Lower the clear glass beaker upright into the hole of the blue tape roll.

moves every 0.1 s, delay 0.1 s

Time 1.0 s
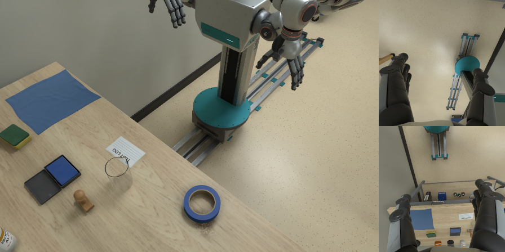C550 R482626496500600500576500435126t500425645i523574647m500574647r477574647e479608569 L584648438500600500424500565126t500576645i523426647m500426647r477426647e645603496

hold
B503500495
B512500482
B524500465
B534500450
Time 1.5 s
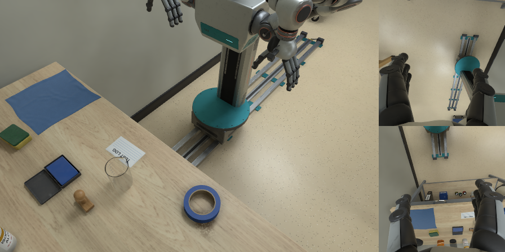C550 R475625498500600500573500431126t500425645i523574647m500574647r477574647e474608570 L573648434499600500427500569126t500576645i523426647m500426647r477426647e636603488

B541502440
B545504435
B544506436
B539508441
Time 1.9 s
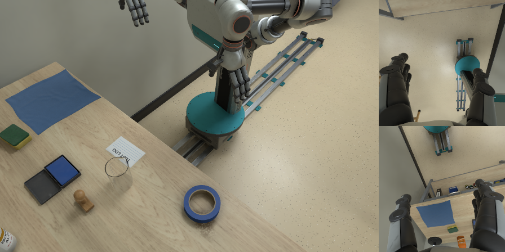C550 R442626502501600500558499419126t500425645i523574647m500574647r477574647e457608574 L526648420500600500442500581126t500576645i523426647m500426647r477426647e600603462

B532507452
B522505466
B510503484
hold
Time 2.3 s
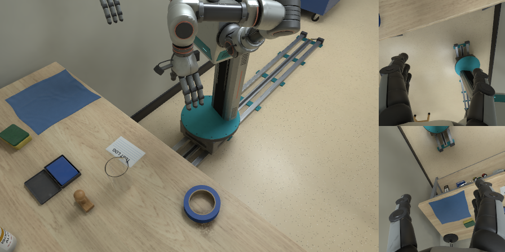C550 R425627506501600500549499413126t500425645i523574647m500574647r477574647e448608576 L500649416501600500451500587126t500576645i523426647m500426647r477426647e579603450

hold
hold
hold
hold
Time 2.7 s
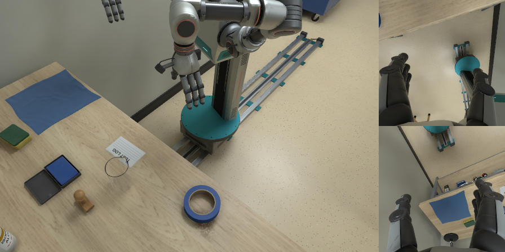C550 R427626507500600500549500413126t500425645i523574647m500574647r477574647e449608577 L502648417500600500451500587126t500576645i523426647m500426647r477426647e580603450

hold
hold
hold
hold
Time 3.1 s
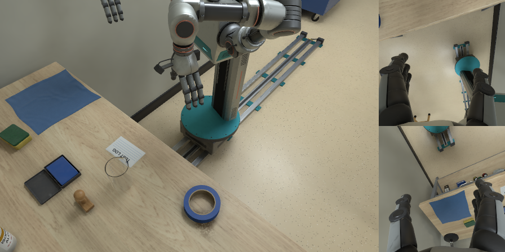C550 R427626507500600500549500413126t500425645i523574647m500574647r477574647e449608576 L502648417500600500451500587126t500576645i523426647m500426647r477426647e579603450

L495500496499499501500t500499500i500501500m500501500r500501500
L492499492497498502500t500495500i500505500m500505500r500505500
L489497487496497503500
L486496482495496504500t500495500i500505500m500505500r500505500
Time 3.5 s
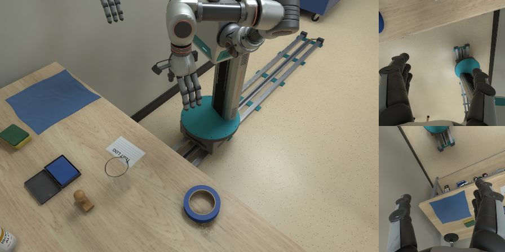C550 R427626506500600500549500413126t500425645i523574647m500574647r477574647e449608576 L499648413497600497448502586124t500572645i523430647m500430647r477430647e577603450

L480498477493495505500t500497501i500501500m500501500r500501500e488502496
L476500473492493507500t500489503i500505502m500505502r500505502e487508490
L472502468491492508500t500499500i500501500m500501500r500501500
L470502465490492509500t500493502i500504501m500504501r500504501
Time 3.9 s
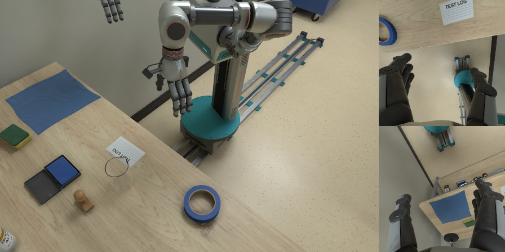C550 R427626506500600500549500413126t500425645i523574647m500574647r477574647e449608576 L488647401489598485440506580114t500565647i523434648m500434648r477434648e570605447

L469501464489492510500t500489502i500507501m500507501r500507501
L469502463489492511500t500501499i500499499m500499499r500499499e485511490
L469504461489492512500t500506498i500497499m500497499r500497499e485516486
L468506460490492512500t500509497
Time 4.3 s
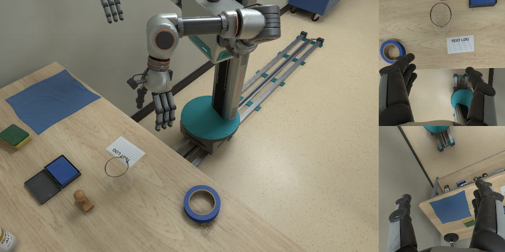C550 R427626507500600500549500413126t500425645i523574647m500574647r477574647e449608576 L475648384478592468429507570110t500563647i523435647m500435647r477435647e562608443

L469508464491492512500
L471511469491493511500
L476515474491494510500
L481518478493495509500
